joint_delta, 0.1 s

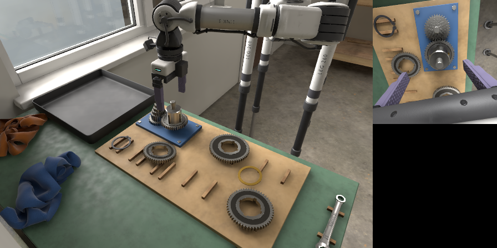R joints -32 108 85 98 74 90 20, 725 -173 147, 4 -1 -100, -100 -4 -4, 104. Torso joints 556. Camera 1232 205 545, -66 -43 -62, -53 85 -3

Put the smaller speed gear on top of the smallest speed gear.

R501518499476492501420500
